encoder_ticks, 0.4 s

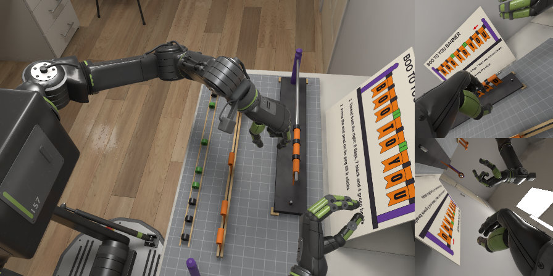R joints 71 9 -45 35 -31 54 5, 734 8 238, 83 55 12, -56 79 27, 6, tips 15 36 124, 21 58 125, 4 58 125, -13 58 122, -28 60 109. L joints 74 36 -50 96 49 -95 43, 579 193 167, 1 0 -100, -100 -1 -1, 18, tips 16 -24 124, 15 -69 126, 6 -44 74, -10 -40 66, -22 -39 60. Torso joints 382. Base. Camera 561 -283 844, -16 57 -81, 98 17 -7
2854,2146,1542,2444,1691,2666,2101,6,15,36,124,21,58,125,4,58,125,-13,58,122,-28,60,109,2885,2462,1479,3145,2608,970,2541,18,16,-24,124,15,-69,126,6,-44,74,-10,-40,66,-22,-39,60,382,0,0,2048

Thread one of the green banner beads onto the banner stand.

2855,2146,1542,2442,1691,2666,2101,7,15,36,125,21,57,126,4,58,125,-13,58,122,-27,60,109,2804,2601,1540,3351,2669,932,2596,17,16,-24,124,15,-70,126,6,-44,74,-10,-40,66,-21,-39,59,382,0,0,2048
